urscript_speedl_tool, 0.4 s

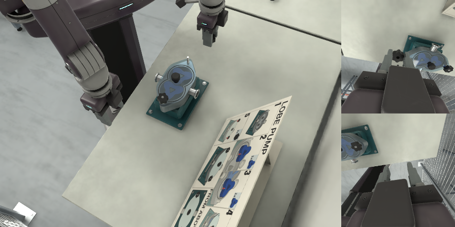R -211 712 386, 0 100 0, -46 0 -89, 49. L 66 761 665, 1 100 0, -44 1 -90, 32. Base. Camera 943, -7 88 47, 100 8 0

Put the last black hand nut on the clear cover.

speedl(in_tool([0.000, 0.001, 0.000, 0.00, 0.00, 0.00]), a=5) # right
rq_move(121) # right
speedl(in_tool([-0.096, 0.125, 0.010, 0.00, 0.00, 0.00]), a=5) # left
rq_move(195) # left
set_base([0.000, 0.000, 0.000])
